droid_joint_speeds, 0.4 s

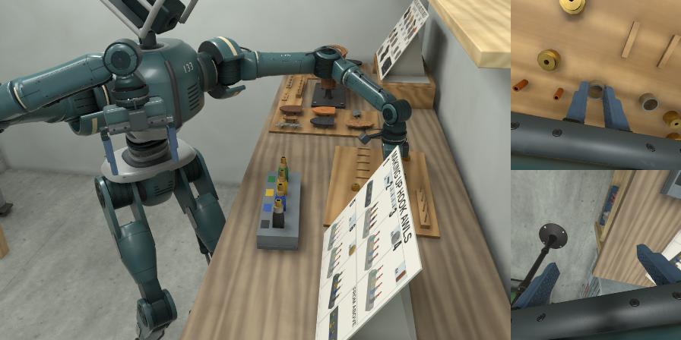R joints 114 50 -85 107 -75 104 -106, 428 -217 1115, 14 0 -99, 26 97 4, 110. L joints 89 66 -104 73 94 -77 50, 486 492 850, 0 0 -100, -69 72 0, 22. Torso joints 358. Base. Camera 1252 -540 1565, -71 51 -48, 59 80 -2

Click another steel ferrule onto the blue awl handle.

[0.00, 0.00, 0.00, 0.00, 0.00, 0.00, 0.00, 0.00, 0.15, 0.03, 0.09, 0.37, -0.06, -0.21, 0.19, 0.90, 0.000, 0.000, 0.000, 0.000]
